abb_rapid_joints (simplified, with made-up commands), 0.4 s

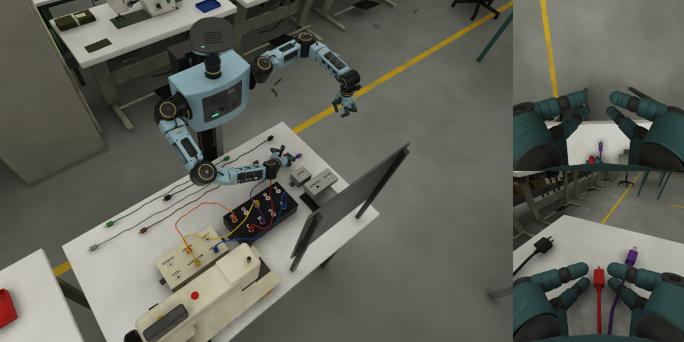R joints 60 5 -95 75 123 -40 14, 330 215 28, -36 79 -50, 91 42 0, 20, tips 19 -19 109, 19 18 108, -19 22 131, -19 -21 131. L joints 69 99 -66 107 -97 94 6, 367 538 180, 0 19 -98, 100 -4 0, 24, tips 19 20 109, 19 -20 109, -19 -20 131, -19 20 131. Torso joints 680. Base. Camera 954 -541 1306, -41 38 -83, 61 79 6
T_ROB_R: MoveAbsJ [60.0,5.4,-95.4,75.1,122.8,-39.6,13.8], v10, fine, tool0;
T_ROB_R: g_MoveTo 20.1;
T_ROB_R: Set_thumb [18.6,-18.7,108.8];
T_ROB_R: Set_index [18.6,17.5,107.7];
T_ROB_R: Set_middle [-18.6,22.0,130.8];
T_ROB_R: Set_ring [-18.6,-21.0,131.0];
T_ROB_L: MoveAbsJ [68.8,98.6,-65.8,106.6,-97.4,93.6,5.9], v10, fine, tool0;
T_ROB_L: g_MoveTo 23.8;
T_ROB_L: Set_thumb [18.6,20.0,109.2];
T_ROB_L: Set_index [18.6,-20.1,109.3];
T_ROB_L: Set_middle [-18.6,-19.7,130.8];
T_ROB_L: Set_ring [-18.6,20.0,131.0];
Set_torso [679.7];
Set_base [0.0,0.0,0.0];

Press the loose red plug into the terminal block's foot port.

T_ROB_R: MoveAbsJ [60.1,5.1,-95.4,75.0,122.7,-39.5,14.0], v10, fine, tool0;
T_ROB_R: g_MoveTo 20.7;
T_ROB_R: Set_thumb [18.6,-18.8,108.8];
T_ROB_R: Set_index [18.6,17.5,108.5];
T_ROB_R: Set_middle [-18.6,21.1,130.8];
T_ROB_R: Set_ring [-18.6,-21.4,131.0];
T_ROB_L: g_MoveTo 23.4;
T_ROB_L: Set_index [18.6,-19.7,109.3];
T_ROB_L: Set_ring [-18.6,20.3,131.1];
Set_base [-0.1,0.0,0.0];
